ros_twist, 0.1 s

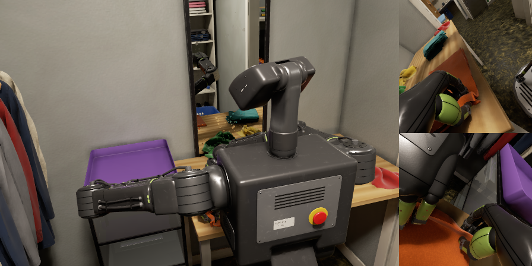R 485 112 816, 0 -6 -100, 9 99 -6, 11, tips 15 39 121, 20 64 125, 4 65 125, -13 63 121, -28 64 109. L 344 112 816, 1 -9 -100, -4 99 -9, 5, tips 16 -42 120, 21 -61 124, 4 -62 123, -12 -61 121, -27 -64 109. Base. Camera -563 313 1580, 90 -18 -40, -22 -97 -6

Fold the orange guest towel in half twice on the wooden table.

right_twist: {linear: {x: -0.003, y: -0.019, z: 0.001}, angular: {x: 0.00, y: 0.00, z: 0.00}}
right_gripper: {position: 0.000}
right_thumb: {thumb_x: -0.001, thumb_y: 0.011, thumb_z: -0.004}
right_index: {index_x: 0.002, index_y: -0.013, index_z: -0.003}
right_middle: {middle_x: 0.000, middle_y: 0.000, middle_z: 0.000}
right_ring: {ring_x: 0.000, ring_y: 0.000, ring_z: 0.000}
right_little: {little_x: 0.000, little_y: 0.000, little_z: 0.000}
left_twist: {linear: {x: 0.000, y: -0.018, z: -0.003}, angular: {x: 0.00, y: 0.00, z: 0.00}}
left_gripper: {position: 0.000}
left_thumb: {thumb_x: -0.001, thumb_y: -0.010, thumb_z: -0.004}
left_index: {index_x: -0.002, index_y: 0.021, index_z: -0.011}
left_middle: {middle_x: 0.004, middle_y: 0.016, middle_z: -0.005}
left_ring: {ring_x: 0.000, ring_y: 0.014, ring_z: -0.001}
left_little: {little_x: 0.000, little_y: 0.012, little_z: 0.000}
cmd_vel: {linear: {x: 0.000, y: 0.000}, angular: {z: 0.00}}
